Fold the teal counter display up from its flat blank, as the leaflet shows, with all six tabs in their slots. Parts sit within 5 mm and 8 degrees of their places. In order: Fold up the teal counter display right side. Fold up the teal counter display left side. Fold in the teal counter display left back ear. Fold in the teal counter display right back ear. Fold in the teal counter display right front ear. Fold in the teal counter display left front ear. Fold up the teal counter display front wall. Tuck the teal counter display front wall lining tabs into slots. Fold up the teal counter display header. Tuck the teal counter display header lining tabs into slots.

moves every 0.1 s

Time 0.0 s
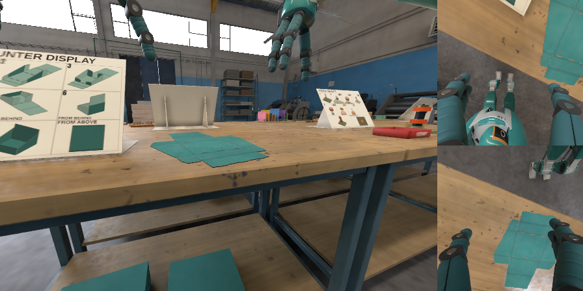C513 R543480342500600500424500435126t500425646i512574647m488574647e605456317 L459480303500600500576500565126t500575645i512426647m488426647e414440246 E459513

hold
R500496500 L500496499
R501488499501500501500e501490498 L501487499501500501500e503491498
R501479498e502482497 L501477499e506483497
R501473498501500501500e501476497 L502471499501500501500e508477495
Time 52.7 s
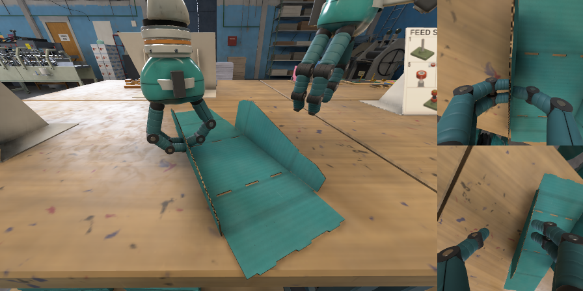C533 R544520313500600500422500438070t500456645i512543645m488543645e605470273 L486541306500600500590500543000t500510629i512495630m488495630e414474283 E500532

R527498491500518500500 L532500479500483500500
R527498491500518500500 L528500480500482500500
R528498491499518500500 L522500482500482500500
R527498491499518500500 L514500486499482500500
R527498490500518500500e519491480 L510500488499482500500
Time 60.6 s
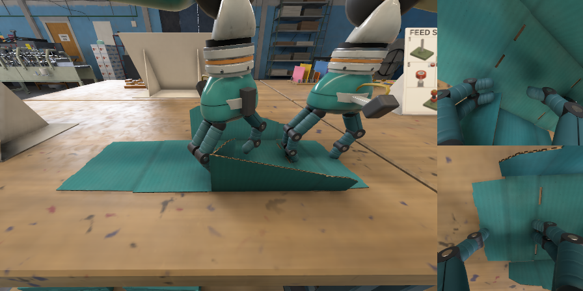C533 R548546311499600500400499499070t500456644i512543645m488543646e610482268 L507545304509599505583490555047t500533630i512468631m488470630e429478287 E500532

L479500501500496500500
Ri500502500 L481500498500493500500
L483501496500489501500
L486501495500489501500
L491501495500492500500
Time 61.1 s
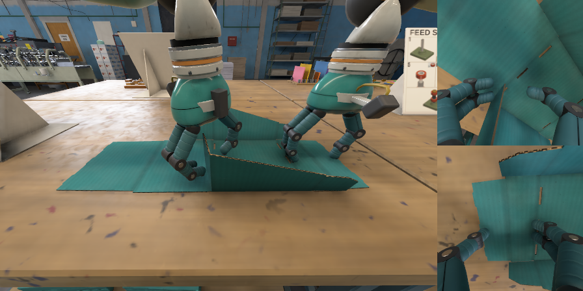C533 R548546311499600501400499499070t500456644i512543645m488543645e610482268 L496545302508599507573489568048t500533630i512468631m488469630e419478285 E500532

L495500498500495500500
hold
hold
Rm500499500
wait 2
L501501501
Ri500502501 L501501502
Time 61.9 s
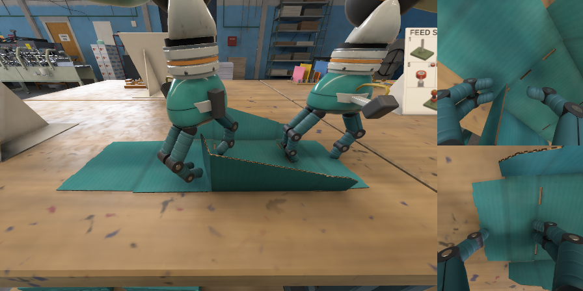C533 R548546311499600501400499499070t500456644i512543645m488543645e610482268 L495545301507599507571489570048t500533630i512468631m488469630e418478285 E500532

hold
hold
hold
L500482501
L500463501
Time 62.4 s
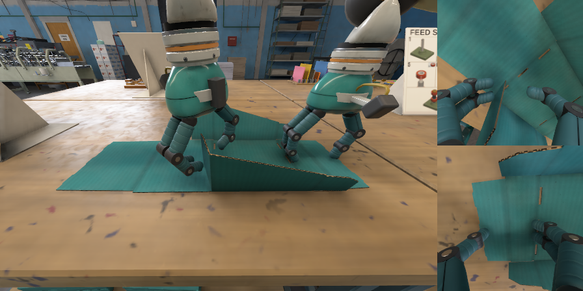C533 R548546311499600500400499499070t500456644i512543645m488543645e610482269 L496540302508599508571489570048t500533630i512468631m488469630e418476285 E500532

Rt500502501 L500456501
L500460502499503500500
L497475510499515499500
L494491519499528498500
L492500523499535497500
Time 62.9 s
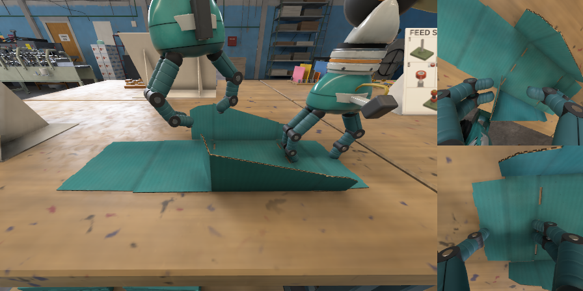C533 R548546311500600500400500499070t500456645i512543645m488543645e610482269 L494526307511599504588488547048t500533630i512468631m488469630e416468284 E500532

L493500523500536496500
Ri500502502 L493500523500536496500
L492500523500536497500
Rt500502500 L492500523500536497500
L493500523500536497500
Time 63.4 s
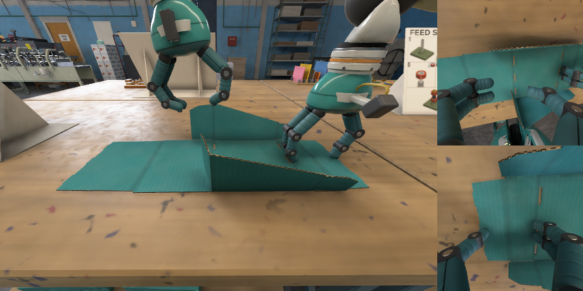C533 R548546311499600500400499499070t500456645i512543646m488543645e610482269 L490525319517598493597482482048t500533630i512468631m488469630e416471284 E500532

Ri500502501 L493500523500536497500
L493500523500536497500
L494500523500536496500
Rt500503500 L494502522500535497500
Ri500502501 L495512519500530498500
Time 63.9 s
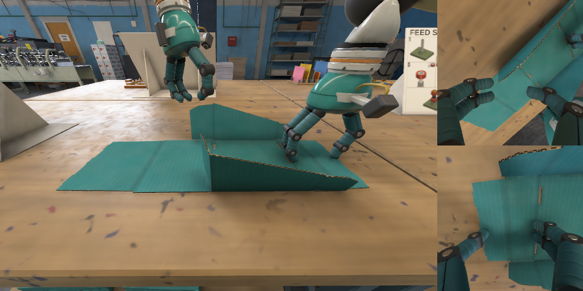C533 R548546311499600500400499499070t500456644i512543645m488542645e610482269 L486526331515597481564476427048t500533630i512468631m488469630e426473287 E500532

L496525514500521498500
Rt500502499 L498541508500511499500
Rm500501500 L499549503
L500539501501501500500
Rt500502500 L503521500
